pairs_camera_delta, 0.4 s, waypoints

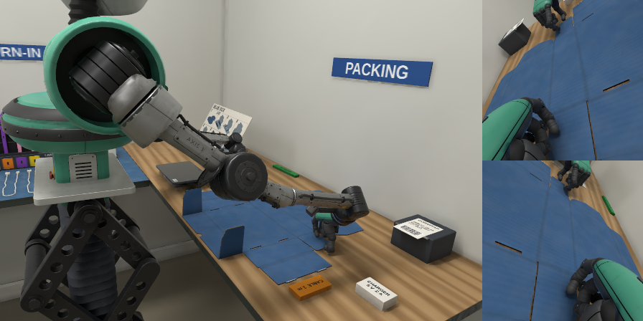R 232 243 1000, -5 93 37, -19 -37 91, 30, tips 15 15 107, 16 77 107, 6 43 74, -10 40 66, -21 40 59. L 37 132 1330, 2 97 25, -73 -16 67, 30, tips 15 -15 107, 16 -77 107, 6 -44 74, -10 -40 66, -22 -39 60. Base. Camera 524, 4 -95 -30

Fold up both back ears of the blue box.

R: position x=-17 y=-67 z=+13 rotation rx=+0.4 ry=+0.0 rz=+0.2 grip=-2 thumb thumb_x=+1 thumb_y=+2 thumb_z=-1 index index_x=+0 index_y=+0 index_z=+0 middle middle_x=+0 middle_y=+0 middle_z=+0 little little_x=+0 little_y=+0 little_z=+0 | L: position x=+20 y=-45 z=-50 rotation rx=-0.5 ry=+0.1 rz=-0.3 grip=-2 thumb thumb_x=+2 thumb_y=-2 thumb_z=-1 index index_x=+0 index_y=+1 index_z=+0 middle middle_x=+0 middle_y=+0 middle_z=+0 ring ring_x=+0 ring_y=+0 ring_z=-1 little little_x=+0 little_y=+0 little_z=-1 | base forward=+0 left=+0 turn_left=+0.0
